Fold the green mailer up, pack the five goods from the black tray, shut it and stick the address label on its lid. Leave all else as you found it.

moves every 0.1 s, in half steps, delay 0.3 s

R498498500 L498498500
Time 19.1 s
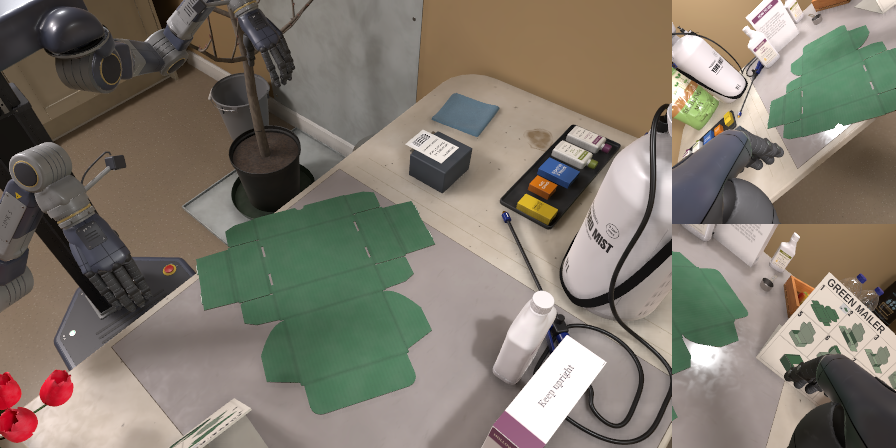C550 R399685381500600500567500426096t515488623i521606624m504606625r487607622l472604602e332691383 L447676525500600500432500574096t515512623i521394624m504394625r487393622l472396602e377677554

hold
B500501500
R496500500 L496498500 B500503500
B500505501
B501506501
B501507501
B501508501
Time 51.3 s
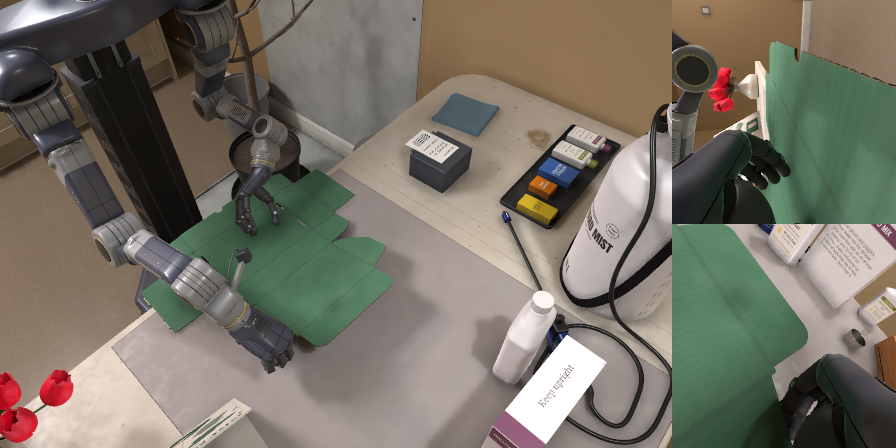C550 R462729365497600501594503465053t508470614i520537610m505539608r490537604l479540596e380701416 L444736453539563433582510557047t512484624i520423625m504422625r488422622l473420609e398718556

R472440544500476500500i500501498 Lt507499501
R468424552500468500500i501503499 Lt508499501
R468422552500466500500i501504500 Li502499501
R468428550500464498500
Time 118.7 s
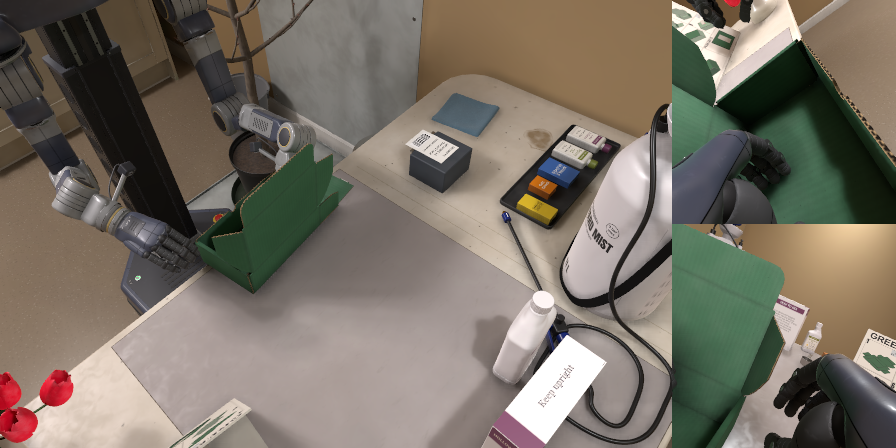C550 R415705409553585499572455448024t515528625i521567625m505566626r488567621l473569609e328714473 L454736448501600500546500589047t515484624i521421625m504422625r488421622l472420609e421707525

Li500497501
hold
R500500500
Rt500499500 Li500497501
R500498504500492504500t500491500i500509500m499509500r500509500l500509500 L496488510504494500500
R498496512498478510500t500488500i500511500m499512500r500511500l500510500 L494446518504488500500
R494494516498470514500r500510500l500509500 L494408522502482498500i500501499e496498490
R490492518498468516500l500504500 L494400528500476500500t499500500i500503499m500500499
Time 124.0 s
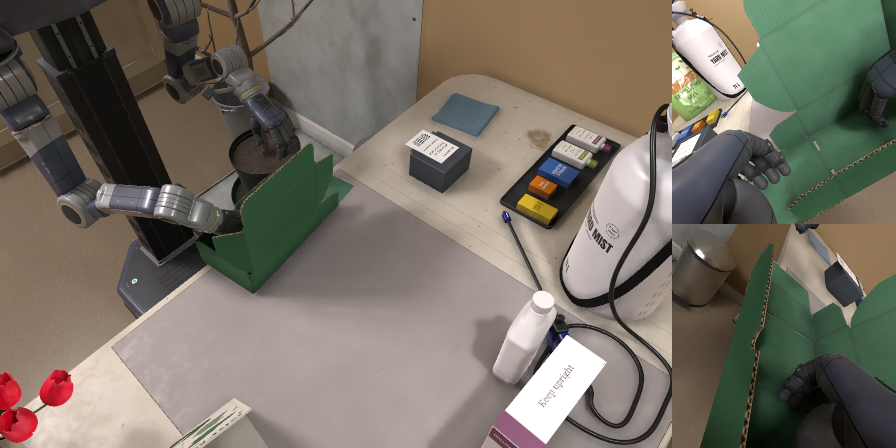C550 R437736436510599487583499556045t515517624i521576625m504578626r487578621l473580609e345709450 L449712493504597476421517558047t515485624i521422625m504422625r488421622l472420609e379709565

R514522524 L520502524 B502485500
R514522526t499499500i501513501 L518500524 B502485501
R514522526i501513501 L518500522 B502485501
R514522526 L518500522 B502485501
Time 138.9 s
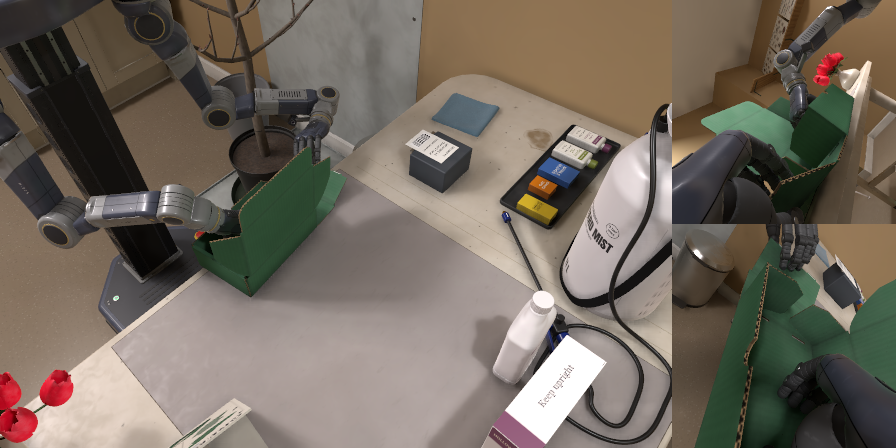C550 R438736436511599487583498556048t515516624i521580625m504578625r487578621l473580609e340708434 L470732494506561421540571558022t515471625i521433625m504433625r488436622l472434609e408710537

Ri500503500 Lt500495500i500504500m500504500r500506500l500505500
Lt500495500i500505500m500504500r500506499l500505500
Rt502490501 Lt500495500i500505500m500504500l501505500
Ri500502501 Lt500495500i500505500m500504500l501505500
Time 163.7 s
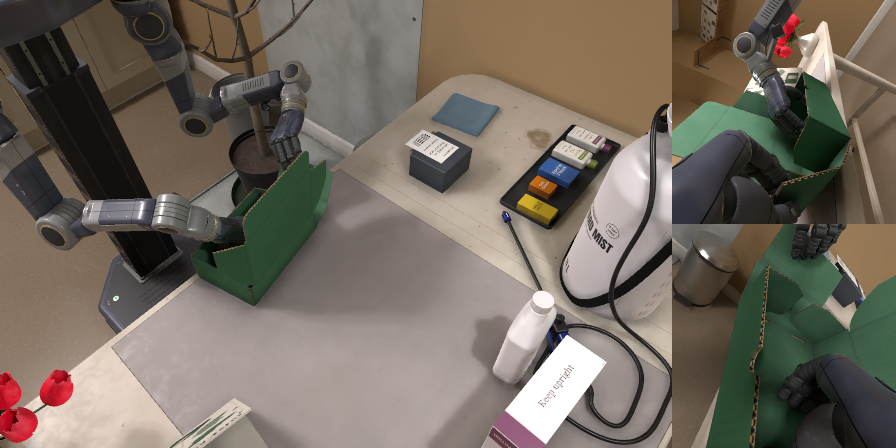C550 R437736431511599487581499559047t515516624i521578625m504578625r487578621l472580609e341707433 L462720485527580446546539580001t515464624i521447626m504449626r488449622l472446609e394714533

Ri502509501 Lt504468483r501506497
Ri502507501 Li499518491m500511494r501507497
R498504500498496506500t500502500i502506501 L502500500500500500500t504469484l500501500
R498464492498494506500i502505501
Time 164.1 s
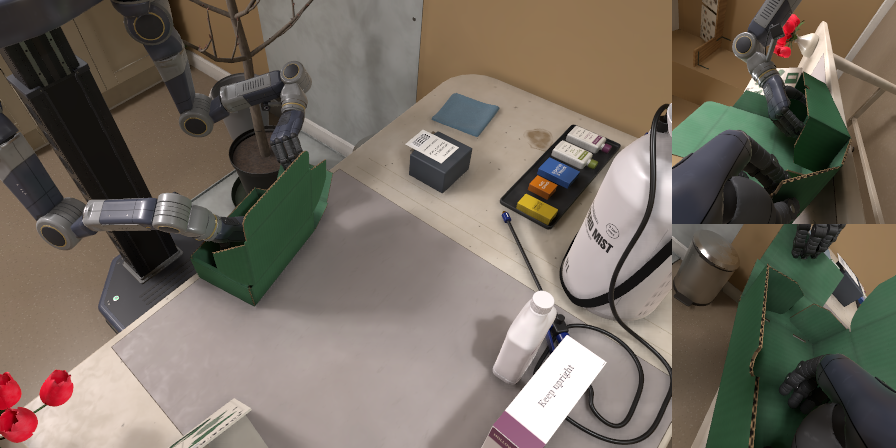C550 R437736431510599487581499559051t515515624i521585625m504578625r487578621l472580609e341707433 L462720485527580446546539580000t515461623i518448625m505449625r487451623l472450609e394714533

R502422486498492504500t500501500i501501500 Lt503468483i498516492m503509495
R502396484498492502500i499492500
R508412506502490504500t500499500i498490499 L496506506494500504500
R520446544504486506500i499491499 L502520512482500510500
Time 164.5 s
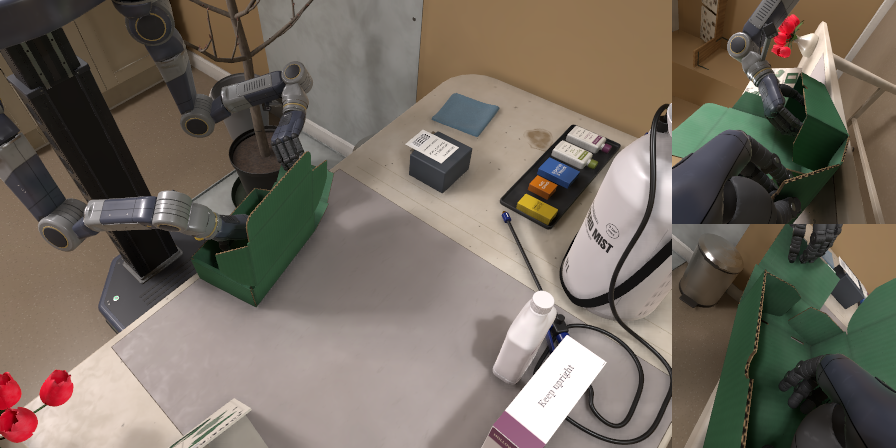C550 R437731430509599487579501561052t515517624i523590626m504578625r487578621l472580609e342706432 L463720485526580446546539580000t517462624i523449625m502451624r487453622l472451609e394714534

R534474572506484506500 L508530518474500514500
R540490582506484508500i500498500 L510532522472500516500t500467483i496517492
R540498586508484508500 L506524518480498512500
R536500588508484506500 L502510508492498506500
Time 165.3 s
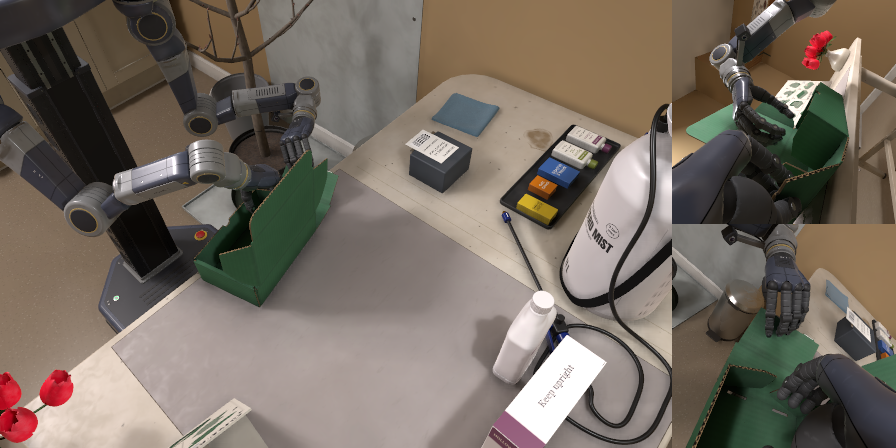C550 R450715454501600495564503577047t515516624i521578625m504578625r487578621l472580609e363693431 L465727489518569430540560569000t517462624i523449625m503451624r487453621l472451609e395713534

R500572498 L498500500500500500500t499467483i497517491
R492562484500500498500
R486542476
R480524468 L498498500
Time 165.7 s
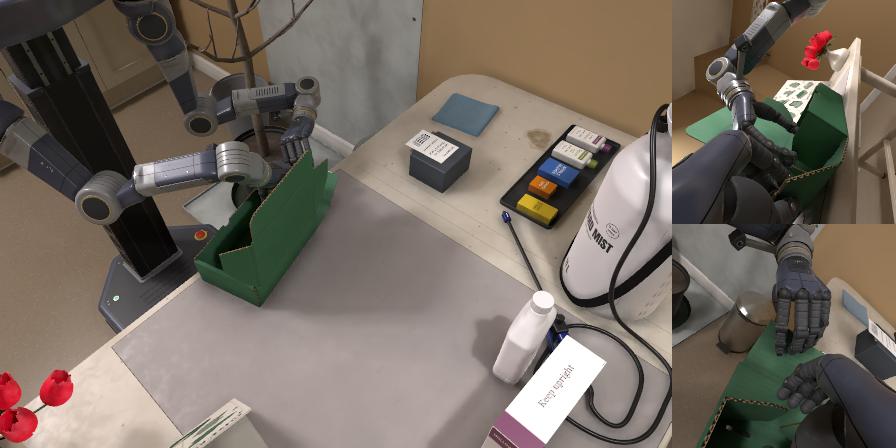C550 R454725464498600499559502581047t515516624i521578625m504578625r487578621l472580609e368690436 L465727489518569430540560569000t517462624i523449625m503451624r487454621l472451609e395713534

R476514462
R478510462
R482516472
R488524486 Lt499468483m502509495r502505497
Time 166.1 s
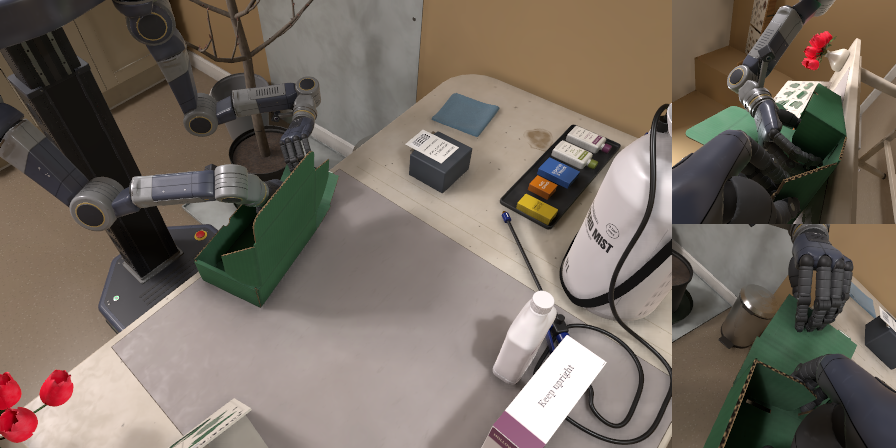C550 R451734458499600499559502581047t515516624i521578625m504578625r487578621l472580609e364693435 L464727489518569430540560569000t516461624i520448625m503451624r487454621l472451609e395713534

R492524496l500501500 L498500500
R492522496
hold
Rl501500500
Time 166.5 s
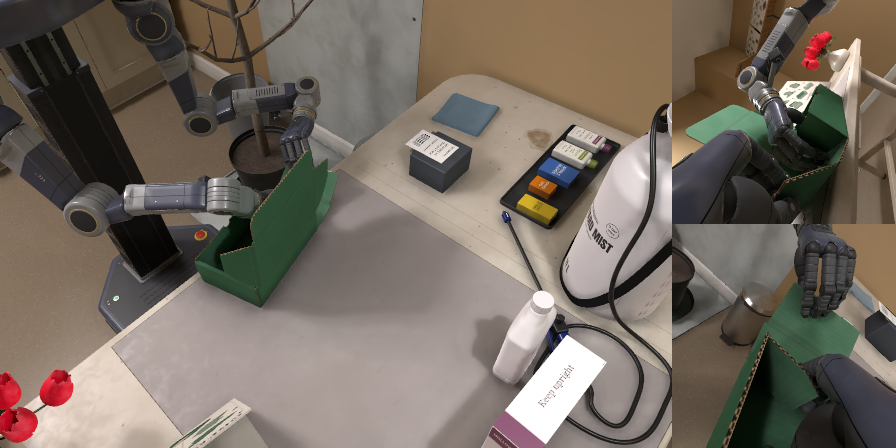C550 R449736453500600500559500581047t515516624i521578625m504578625r487578621l472580609e361696433 L464727489518569430540560569000t516461624i520448625m503451624r487453621l472451609e395713534

Ri499498501
Lt498468483r501504498
hold
Rl499499500 L496500498
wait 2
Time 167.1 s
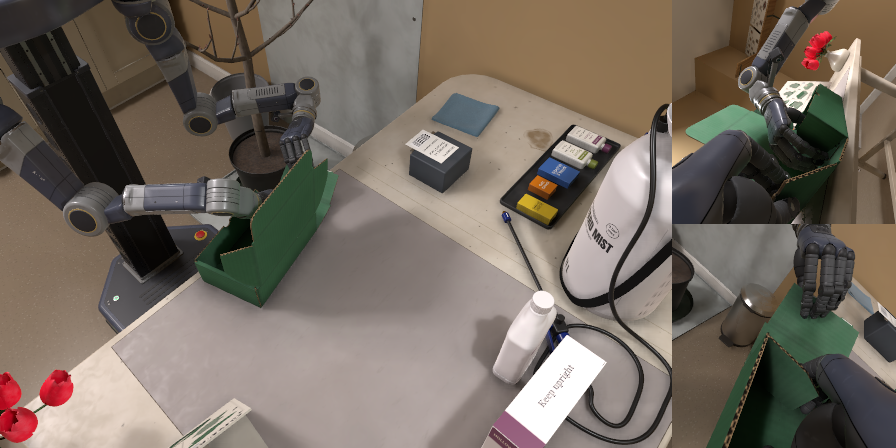C550 R449736453501600500559500581047t515516624i521578626m504578625r487578621l473581609e361696433 L464727489518569430540560569000t516461623i520448625m503451624r488453621l472451609e396713534

Rt501500501 L490482490514500494500
Ri500498500 L486466480526502486500
L484462474528502484500
L482464470528500486500
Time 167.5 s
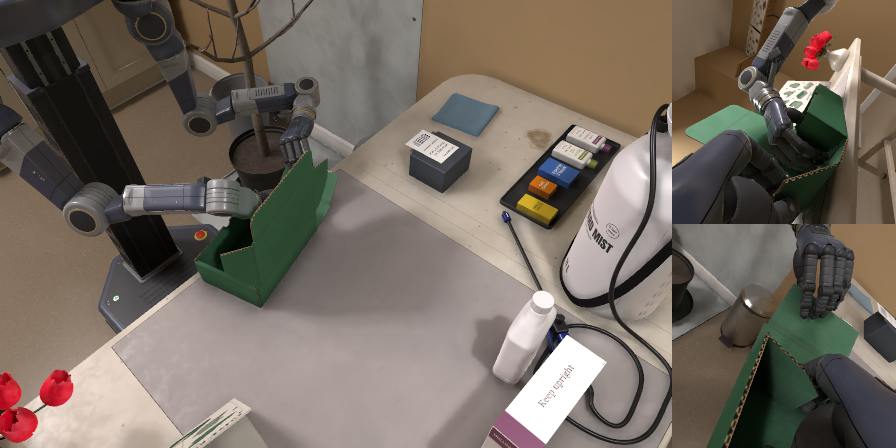C550 R449736453501600500559499581047t515516624i521578626m504578625r487578621l472580609e361696433 L464727489518570431540559570000t515461623i519449625m503451624r488453621l472451609e395713534

Rl500501500 L480466466530500484500
Ri499497500 L480468464530500484500
L478472462528500484500
L478476464526500486500
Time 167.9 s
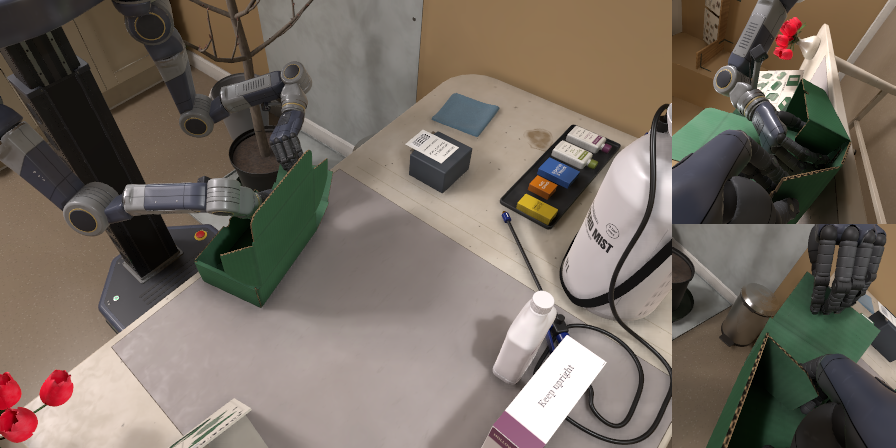C550 R449736453500600500559500581047t515516625i521578626m504578625r487578621l472580609e361696433 L461719484527580447547537580000t515461623i519449624m503450624r488452622l472451609e394714533

L486484478516500492500
R494520496 L492494490
R498502494498496502500l500499500 L496498498500500500500
R502478490498492502500t501499499 L496500498
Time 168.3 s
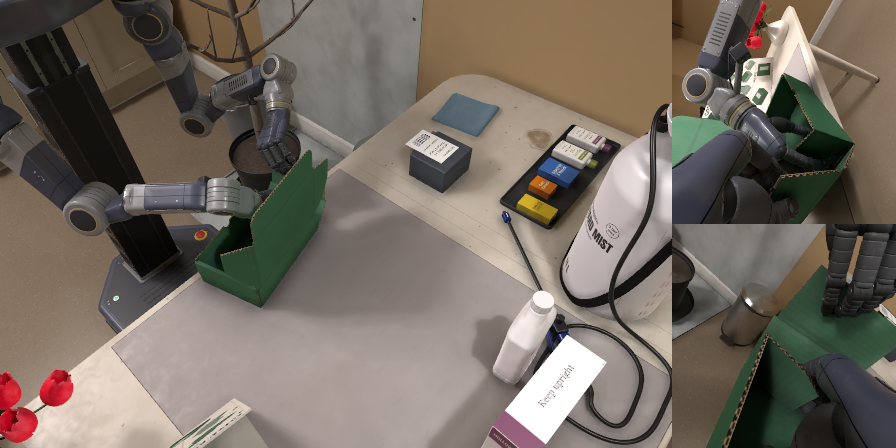C550 R449736453500600500559500581047t515516625i521578626m504578625r487578621l472581609e361696433 L458714478537586464550515585000t514461623i519449624m503450625r488451622l472451609e395714533

R506452490498494502500t500500499
R502432492i500500499
R490432486i500501500
R480442472498502498500i501502500
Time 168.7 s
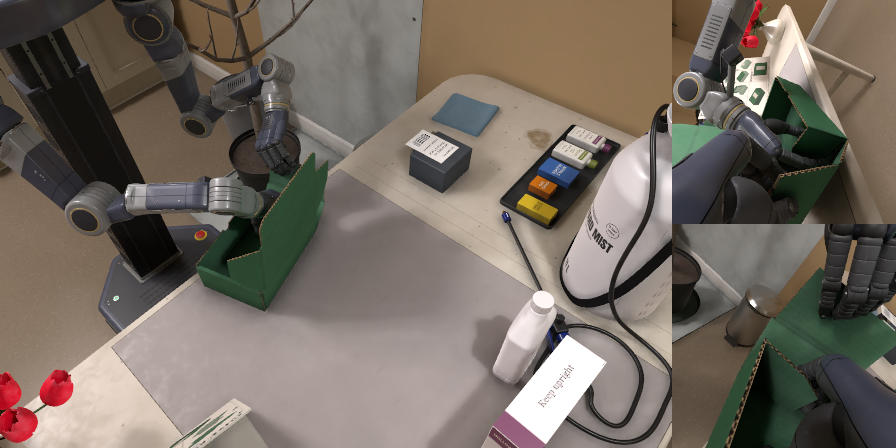C550 R450733452499600499556502583046t516516625i520576626m504578625r487578621l473580609e362694432 L458714477537586464550514585000t515461623i519448625m503450624r488453622l472451609e395714533

R472470448496510494500
R466498426492520490500
R464512418490524488500
R466518422490524488500
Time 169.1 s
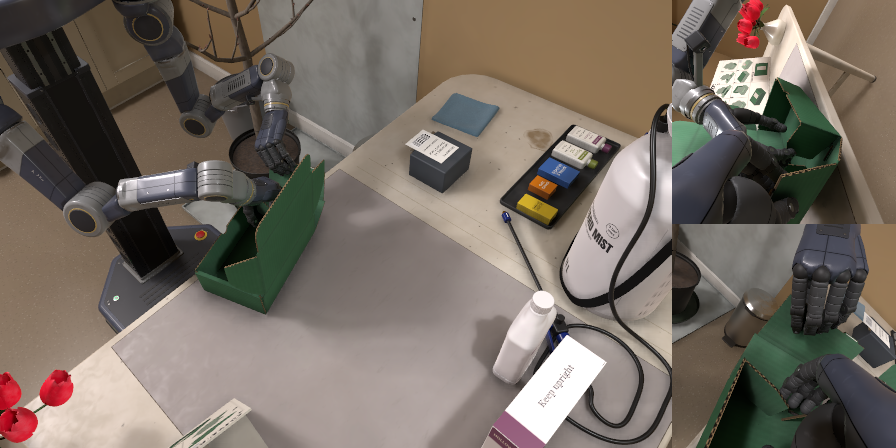C550 R448720447500600497557502582047t515516624i521578625m504578625r487578621l473580609e364692429 L458713477537586464550514585000t515461623i519448625m503450624r488453621l472451609e395714533

R474536436492520490500
R482554454494514494500
R490562478496508498500
R496558494
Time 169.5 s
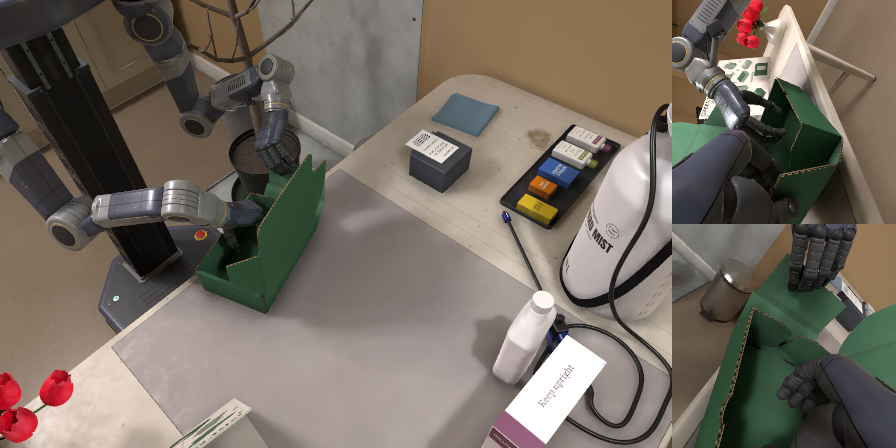C550 R441723429508599490570502571047t515516624i521578625m504578625r487578621l473580609e353699427 L458713477537586464550514585000t515461623i519448625m503450624r488453621l472451609e395714533

R496546502
R496534502
R494528500
R492528498
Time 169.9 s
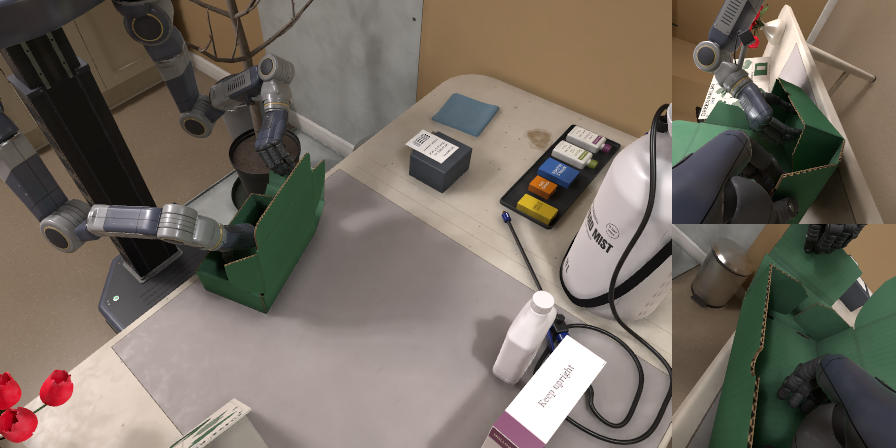C550 R439735425509599488574501567047t515516624i521579625m504578625r487578621l473580609e346703428 L458714477537586464550514585000t515461623i519448625m503450624r488453621l472451609e395714533

Ri500499501
hold
Rt500500501 L498494500
L492490484506496496500
L484486466510494494500t498469484m502510495r500503498
Ri500499501 L478486456514496492500
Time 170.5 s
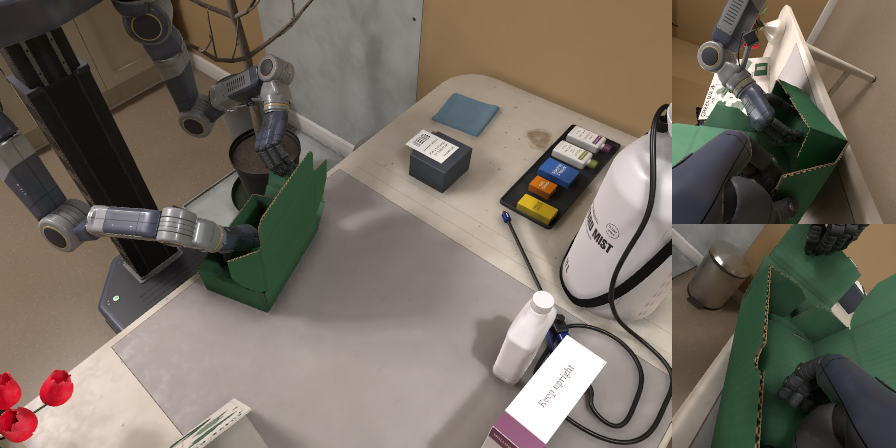C550 R440736425512599489574499568047t515516624i521578625m504578625r487578621l473580609e345704429 L457714477537586464550514585000t515461623i519448625m503450624r488453621l472451609e395713533

L478488452518498490500e524496504
L476488448524498488500i500516493m498508496r502506497
L478490450526498488500
L480496452524500488500
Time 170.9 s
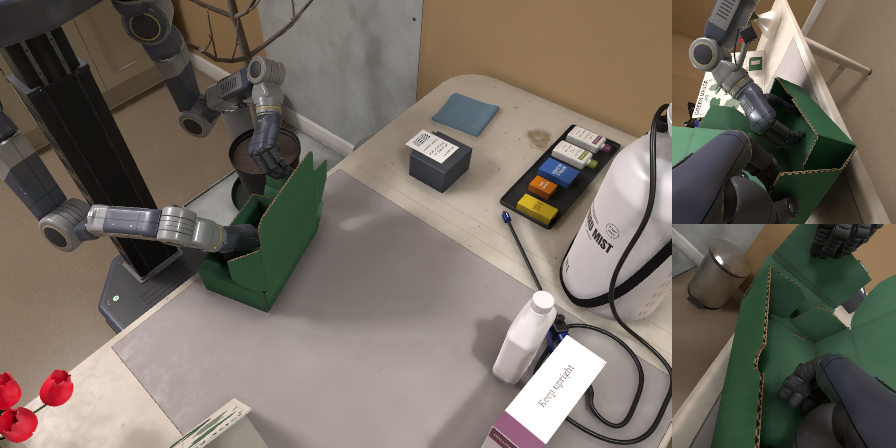C550 R440736425511599489574499567047t515516625i521578625m504578625r487578621l473580609e346704429 L455712472541586471548506587000t514461623i519449624m507450625r487451622l472451609e396713533

L484502458522500488500t501469484i499515493m500511494r502509495
L484504460522500486500
L486506460520500488500i498513493
L492504474512500494500i494510495m498509495
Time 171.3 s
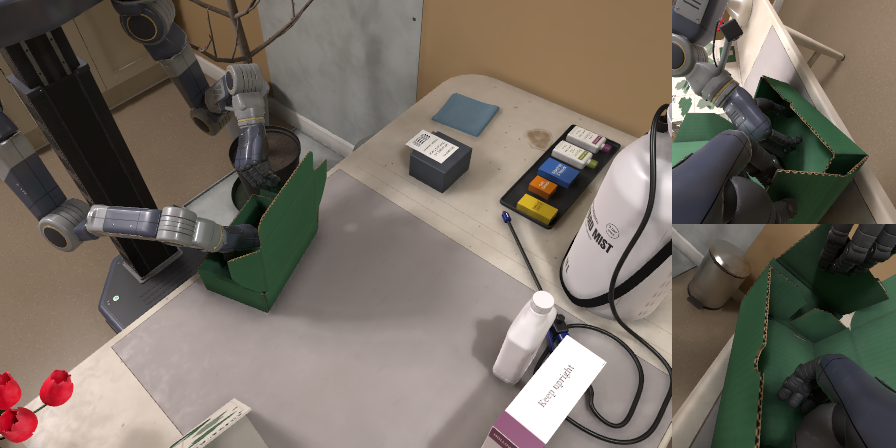C550 R440736425512599489574499568047t515516625i521577625m504578625r487578621l473580609e345704429 L451709462550586488547485587000t513461623i520449625m505449626r487449623l472451609e406711532

L498502490
Rt500499499 Lt502469484i497512494
Li499514493m499511494
L502500496496498500500t502476489i500511495m499508495r501508496
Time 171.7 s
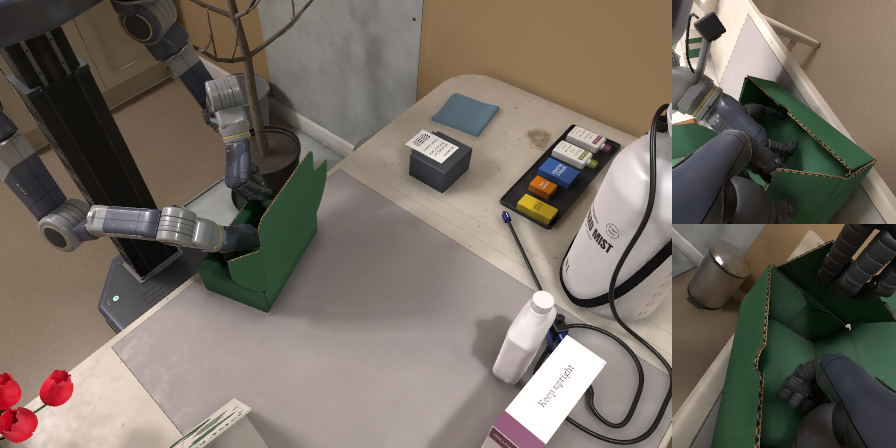C550 R440736425512599489574499568047t515516625i521578625m504578625r487578621l473580609e345704429 L448710455556583500545469583000t513461623i523450625m508449626r488448623l472451609e414709527

Ri501500501 L496494488486492504500t500492498i501504499m499503499r500503499
R494528498496500506500 L492490478474484510500t500501500i501499500m500499500r500499500l500499500
L490486474468482512500t500501499i500497500m501498500r500498500l500497500
L492484478468480512500t500500499i500495501m501496500r500497500l500496500
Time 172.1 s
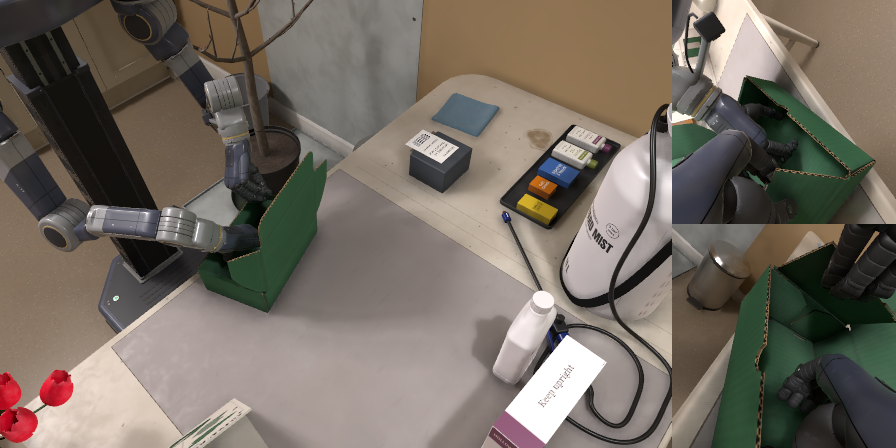C550 R440736425512599489574499568047t515515624i521578625m504578625r487578621l473580609e345704429 L448710455557582500545469584000t513461623i518450624m506449626r488448623l472451609e414709527

Rt500501501i502503501 L498490488468478510500t500499499i500494501m501495500r501498499l499495500
L502494494468478508500t502508500i500486501m500488500r501489498l499482500
L502496496470478508500t502519499i500481500m500473500r501480498l499478501
Ri502503501 L502496498472478508500t503523499m499478500r500483499l500478500
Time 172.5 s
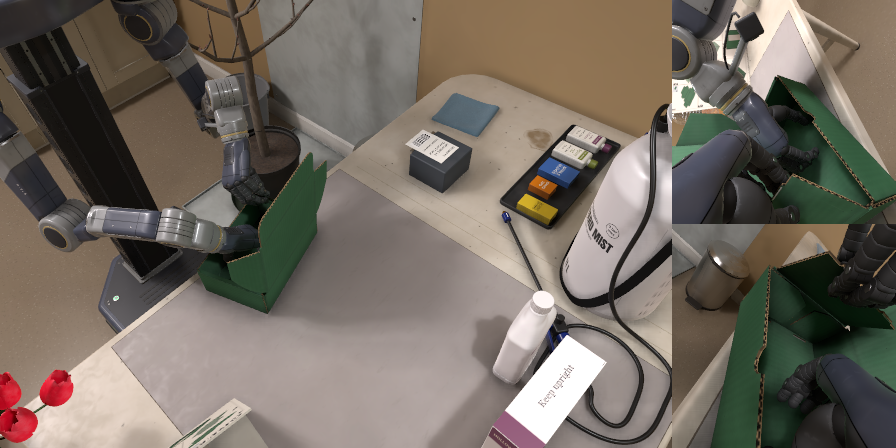C550 R440736425513599489574498567046t515515624i520576625m504578625r487578621l473580609e345704429 L446708450550586490535490593005t512468624i520448624m506447626r487443624l472449609e407711528

L502498496474474508500t503520499i501487500m498487499l500486500
L502500496476472508500t503513499i501493500m498498499r499495500l502492499
Rt500499500 L502502498476472508500
Ri501504501 L504500498476472508500t502501500m499501500l501499500
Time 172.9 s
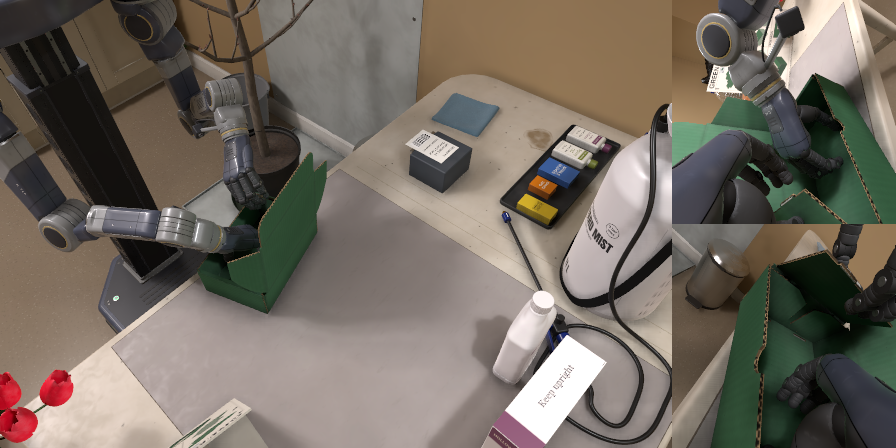C550 R440736425512599489574499567046t515516625i521577625m504578625r487578621l473580609e345704429 L446707449547586479518514597041t514483624i520430625m506424626r488427622l471427610e394714531

L504500496478470508500t502498501i500499500
L504502496480470510500t502495501
L504504496486470512500t501494501
R492528502 L504508498490468514500t501494501
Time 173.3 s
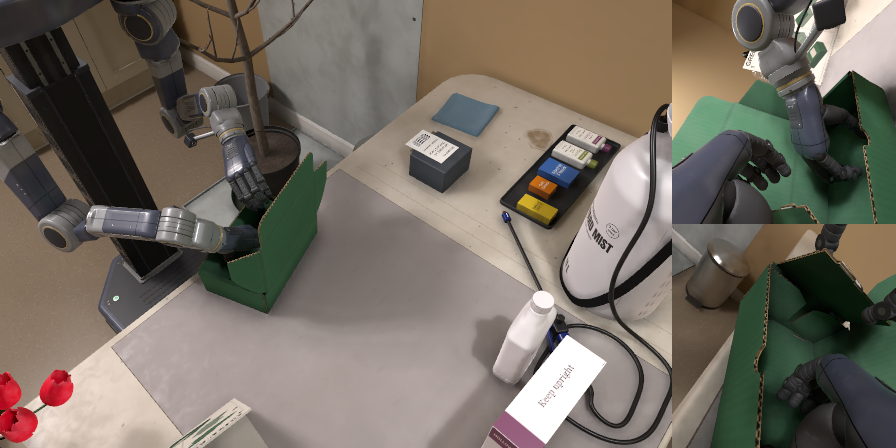C550 R440736425512599489574499567046t515517625i521577625m504578625r487578621l473580609e345704429 L447707448546584473496532595058t515496623i521423625m504422625r487422622l473419609e381714533

Rt500498500i502505501 L504510498492466516500t501494501
L504510500494466516500
L504510500496466518500t502496500
L504510500498468520500
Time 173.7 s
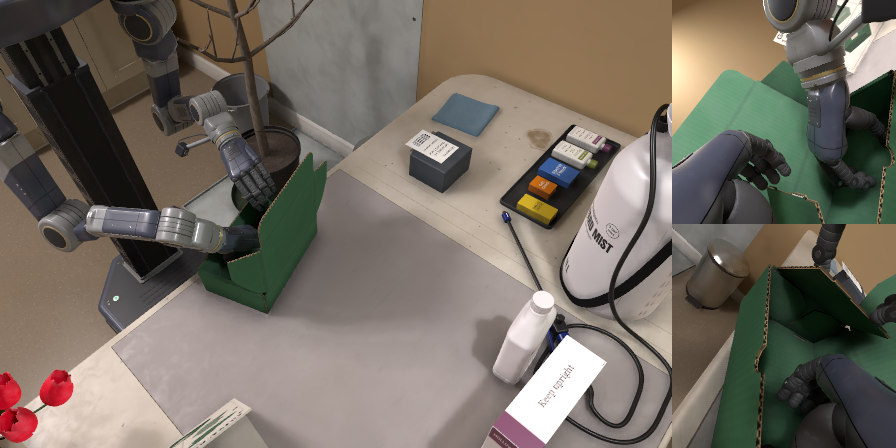C550 R440736425512599489574499567046t515517624i521577625m504578625r487578621l473580609e345704429 L447707448545585474471541586053t515490624i521422625m504422625r487422622l472420609e376713534

L506512502500470522500t503498500
Ri502505501 L508514504502470522500
Rt500497500 L508516504502468522500
Ri502506501 L508516504502468524500
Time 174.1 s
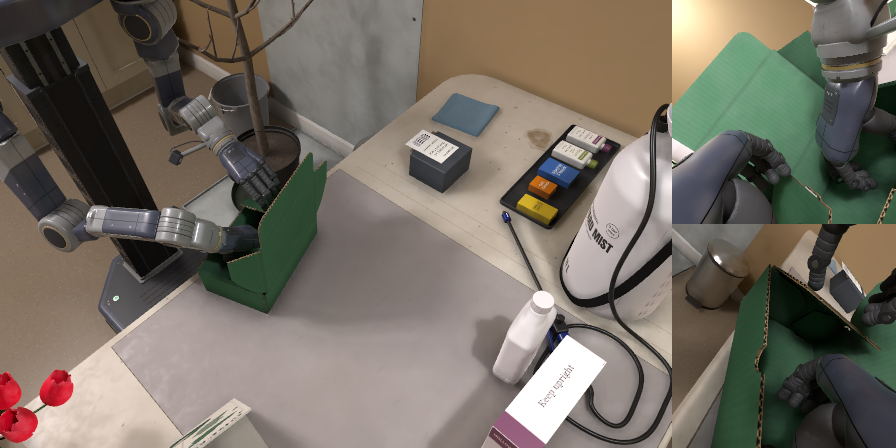C550 R440736425512599489574498567046t515517624i521577625m504578625r487578621l473580609e345704429 L448710448539590482445538574048t514485624i521422625m504422625r487422622l472420609e381714534

L506516506502470524500t502503500
L504516508502472526500t502504500
L504516510504474526500t501505501e552490482
L506516508504476524500t501506501
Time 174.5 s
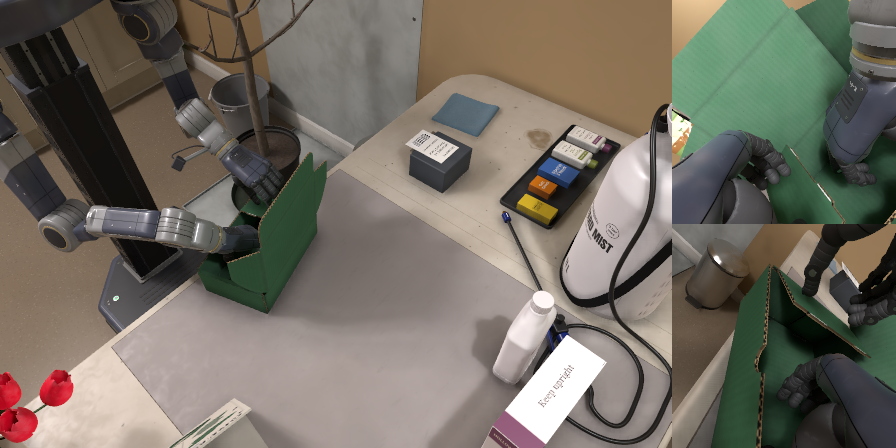C550 R440736425512599489574498567047t515515624i521577625m504578625r487578621l473580609e345704429 L449713449526596491423526559044t515482624i521422625m504422625r487422622l472420609e394714531

L506510504502484514500t500506501
Rt501499501
Ri502506501 Lt499505500
hold
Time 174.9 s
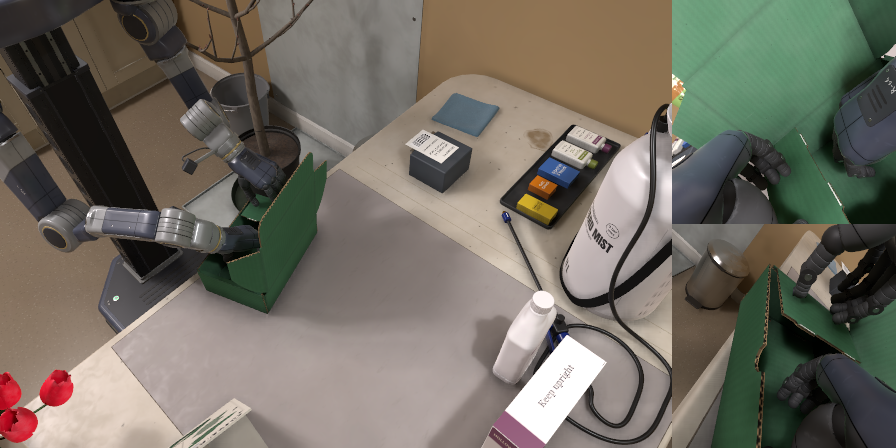C550 R440736425512599489574498567047t515515624i521577625m504578625r487578621l473580609e345704429 L450716452508600497410509542046t517484624i521422625m504422625r487422622l472420609e404712527

L500502502500498500500t498497500i500504500m500504500r500505500l500503500
L500504504502486504500t498488500i500511500m500512500r500512500l500511500
Rt500499500 L502506508502474508500t499487500i500511500m500512500r500512500l500511500
L502506508502470508500t499487500i500507500m500505500r500506500l500509500
